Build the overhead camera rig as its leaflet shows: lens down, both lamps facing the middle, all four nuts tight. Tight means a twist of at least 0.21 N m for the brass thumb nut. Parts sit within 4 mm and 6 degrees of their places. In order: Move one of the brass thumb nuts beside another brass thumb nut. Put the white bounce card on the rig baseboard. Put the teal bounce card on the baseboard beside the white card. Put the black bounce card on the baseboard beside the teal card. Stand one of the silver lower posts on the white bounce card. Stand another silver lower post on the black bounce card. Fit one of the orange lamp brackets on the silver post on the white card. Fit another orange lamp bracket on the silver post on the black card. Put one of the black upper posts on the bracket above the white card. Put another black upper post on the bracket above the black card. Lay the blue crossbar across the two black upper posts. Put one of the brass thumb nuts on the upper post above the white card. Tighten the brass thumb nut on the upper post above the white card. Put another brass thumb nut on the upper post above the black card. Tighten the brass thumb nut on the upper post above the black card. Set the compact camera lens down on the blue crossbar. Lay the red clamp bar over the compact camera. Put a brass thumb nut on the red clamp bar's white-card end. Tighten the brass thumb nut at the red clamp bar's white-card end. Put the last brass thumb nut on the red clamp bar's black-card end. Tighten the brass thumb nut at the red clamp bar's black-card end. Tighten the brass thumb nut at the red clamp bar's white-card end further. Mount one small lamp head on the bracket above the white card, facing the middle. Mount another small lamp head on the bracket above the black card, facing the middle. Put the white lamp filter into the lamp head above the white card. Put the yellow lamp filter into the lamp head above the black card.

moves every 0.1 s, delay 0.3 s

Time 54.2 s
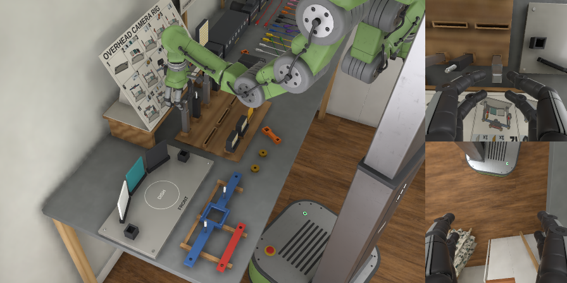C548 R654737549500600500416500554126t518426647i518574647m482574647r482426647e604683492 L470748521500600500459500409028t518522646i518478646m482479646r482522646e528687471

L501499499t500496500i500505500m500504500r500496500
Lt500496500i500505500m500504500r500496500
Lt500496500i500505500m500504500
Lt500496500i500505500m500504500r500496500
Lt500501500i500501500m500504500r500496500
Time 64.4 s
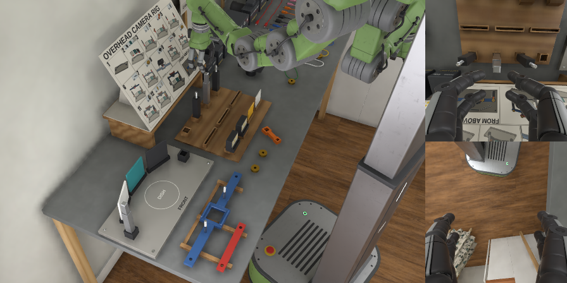C548 R654737549500600500416500554126t518426647i518574647m482574647r482426647e604683492 L488737559500600500458499409034t518525646i518475646m482476647r482524646e528675494

L501506499
L501514499
L501519499
L501520500t500498500i500503500m500503500r500498500
L501518499t500496500i500505500m500505500r500496500
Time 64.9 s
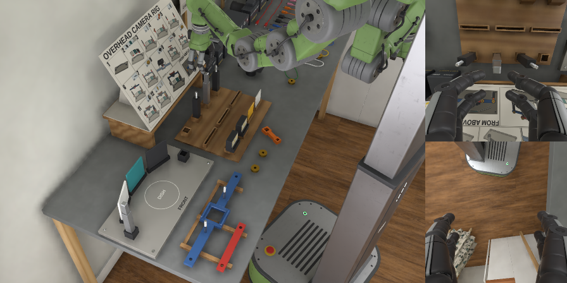C548 R654737549500600500416500554126t518426647i518574647m482574647r482426647e604683492 L488740559500600500459500409034t518525646i518475646m482476647r482524646e528675494

L500513500t500496500m500505500
L500507499t500496500i500505500m500505500r500496500
Lt500496500i500505500m500505500r500496500
Lt500496500i500505500m500505500r500496500
Lt500496500i500505500m500505500r500496500
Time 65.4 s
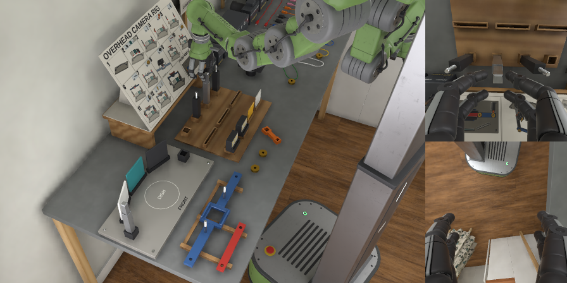C548 R654737549500600500416500554126t518426647i518574647m482574647r482426647e604683492 L488748560500600499459500409024t518520646i518480646m482481647r482520646e528675494

Lt500496500i500505500m500505500r500496500
Lt500496500i500505500m500505500r500496500
Lt500496500r500496500
Lt500501500i500500499r500496500
Lt500495498i500508497m500507497r500494498
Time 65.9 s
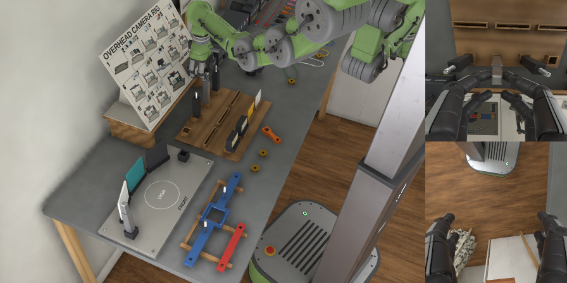C548 R654737549500600500416500554126t518426647i518574647m482574647r482426647e604683492 L488748560500600500459500409012t518515647i518487647m482488647r482515646e528675494

Lt500486494i500521490m500519491r500483492
L501498499t500478489i500531483m500528483r500474484
L501491499t500478489i500531483r500476486
L500482499m500523486r500477487
L500474499t500479490i500529484m500522487r500478488
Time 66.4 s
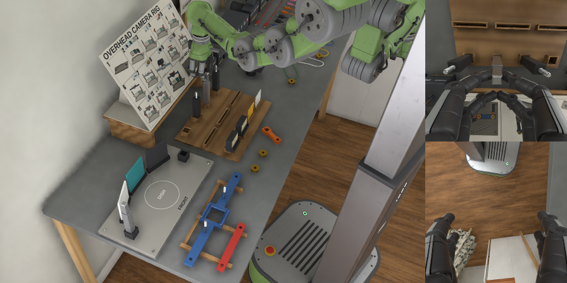C548 R654737549500600500416500554126t518426647i518574647m482574647r482426647e604683492 L488748560500600500459500409009t518513646i518489646m482496644r482507644e528675494

L501468497t500480490m500521487
L504460489r500479488
L507454478i500528485m500521488
L508458461m500520488
L506470446r500479489
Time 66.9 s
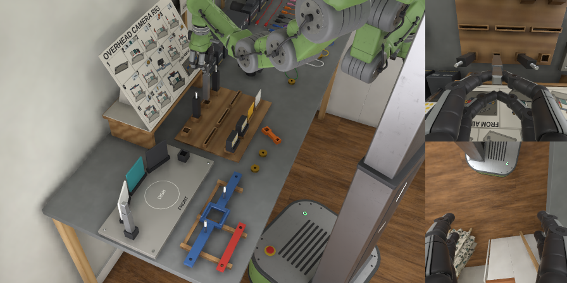C548 R654737549500600500416500554126t518426647i518574647m482574647r482426647e604683492 L488734558499600500458500409008t518513646i518489646m482497643r482507644e529676492

L496487437
L485501435
L478512436
L475517438
L473520439t500481491i500527486m500520489r500480489
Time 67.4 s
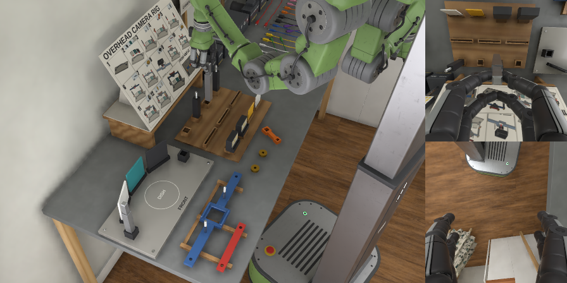C548 R655737549500600500416500554126t518426647i518574647m482574647r482426647e604683492 L488722531499600501458501409008t518513646i518489646m482497643r482507644e535683474

L473520440
L474519442
L476516447
L483512461
L490508476t500482491i500526486m500519489r500481490
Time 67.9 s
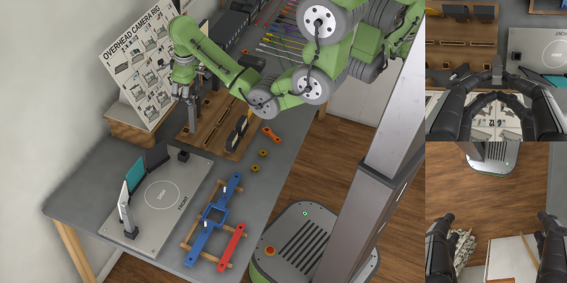C548 R654737549500600500416500554126t518426647i518574647m482574647r482426647e604683492 L476731503500600501458501409008t518513646i518489646m482497644r482507644e536688461

L496504489
hold
Li500526487
hold
hold
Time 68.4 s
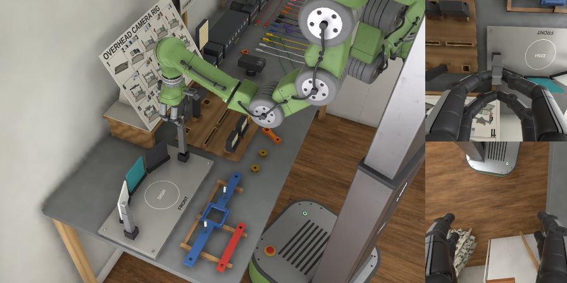C548 R654737549500600500416500554126t518426647i518574647m482574647r482426647e604683491 L469736489500600500459500409008t518513646i518489646m482497644r482507644e536690455

L501501500
L501503500
L501504501
L501504501
L501504501
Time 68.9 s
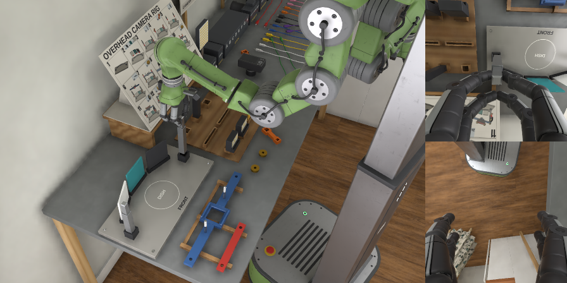C548 R654737549500600500416500554126t518426647i518574647m482574647r482426647e604683491 L469736489500600500458500409008t518513646i518489646m482497644r482507644e536690455

L501504500500499500500
L502504500
L502504500
L502504500
L501504499
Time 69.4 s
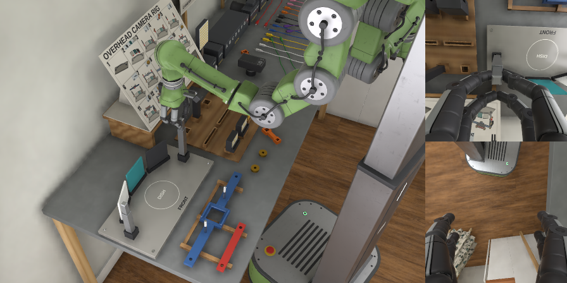C548 R654737549500600500416500554126t518426647i518574647m482574647r482426647e604683491 L469739490500600500459500409008t518513646i518489646m482497644r482507644e537691455

L501505499
L501505499
L501505500
L501505500
L501505499
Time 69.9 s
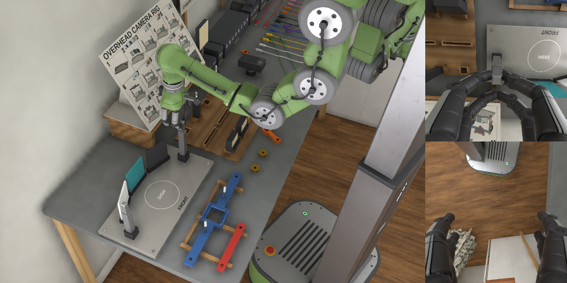C548 R654737549500600500416500554126t518426647i518574647m482574647r482426647e604683491 L469742489500600500459500409008t518513646i518489646m482497644r482507644e537691455

L501504499
L501504500
L501504500
L501504499
L501503499
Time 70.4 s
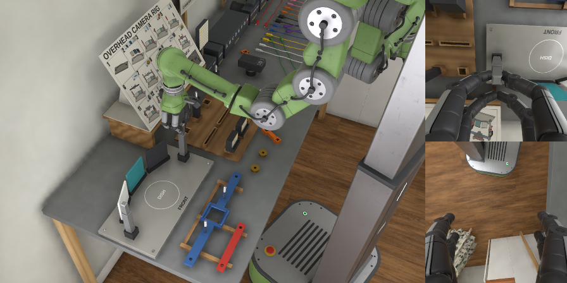C548 R654737549500600500416500554126t518426647i518574647m482574647r482426647e604683491 L469745490500600500459500409008t518513646i518489646m482497644r482507644e537692455

hold
L501501500
hold
hold
Lt500486494i500520491m500514492r500485493
L501500500t500495498i500507497m500505498r500495498
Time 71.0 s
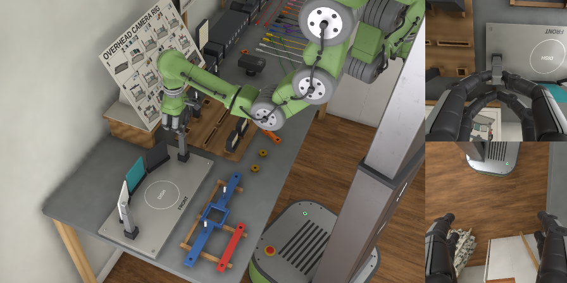C548 R654737549500600500416500554126t518426647i518574647m482574647r482426647e604683491 L469746490500600500459500409008t518513646i518489646m482497644r482507644e537692455

Lt500501500i500499500m500499500r500501500
Lt500501500i500499500m500499500
L501500499t500502500i500499500m500499500r500501500
L501498499t500502500i500498500m500498500r500502500
L501492500t500506500i500493500m500493500r500506500
L501485501t500510500i500489500m500484501r500513501
L502478501t500508500m500484502r500513502
L504476502500501500500t500499500i500498500m500492502r500506502
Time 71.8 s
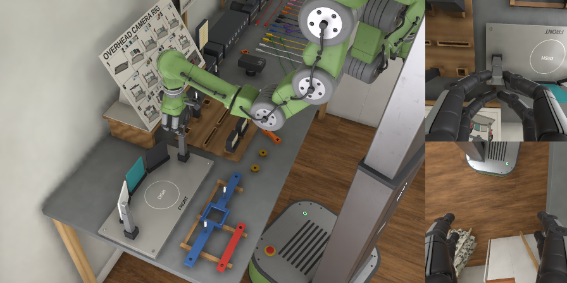C548 R654737549500600500416500554126t518426647i518574647m482574647r482426647e604683491 L469746490500600500459500409015t518516646i518486647m482493644r482510645e537692455

L513479509500503500500t500502500i500496500m500492501r500507501
L525485519500506499500t500507500i500492500m500490500r500509500
L538493531500508499500m500491500
L546499539500509500500
L551503542500509500500
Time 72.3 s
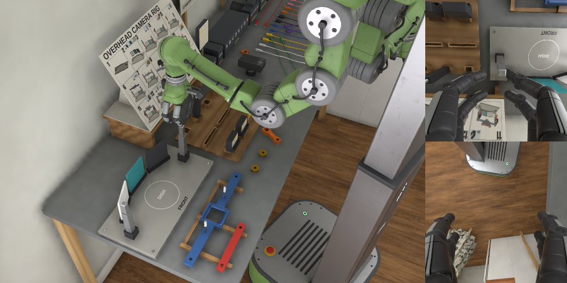C548 R654737549500600500416500554126t518426647i518574647m482574647r482426647e604683491 L474735494500600500455500411036t518526646i518474647m482475646r482526647e539690456

L553506541500510499500
L555510537500510499500
L556515531501509499500
L558522522501509499500
L559529514501510499500
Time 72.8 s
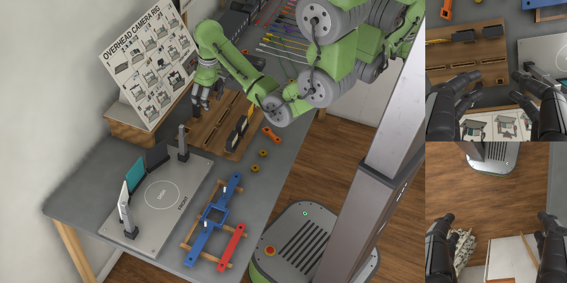C548 R654737549500600500416500554126t518426647i518574647m482574647r482426647e604683491 L500737515499600499441499419046t518531646i518469647m482470646r482531646e548692457

L558534506501510500500
L556536501501510499500
L556538497501510499500
L554539495501509499500
L547539494501509499500
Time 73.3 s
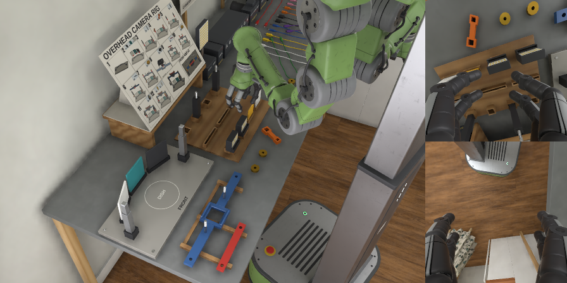C548 R655737549500600500416500554126t518426647i518574647m482574647r482426647e604683491 L530752522499600499428498431046t518531646i518469647m482469646r482531646e557697451

L538538495501508499500
L524531497501505499500
L511522499
L503512500501501499500
hold
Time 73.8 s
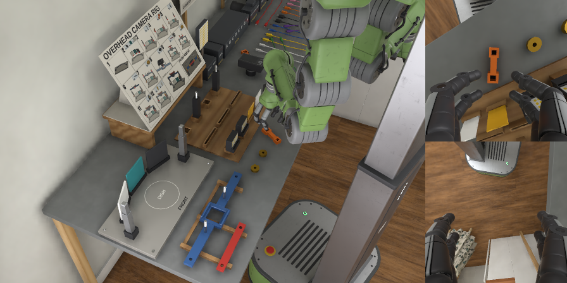C548 R655737549500600500416500554126t518426647i518574647m482574647r482426647e604683491 L551770520499600499419498442046t518531646i518469647m482469646r482531646e559698445

L500500499
hold
L500501499
L500509499
L500517499t500498500i500503500m500502500r500498500
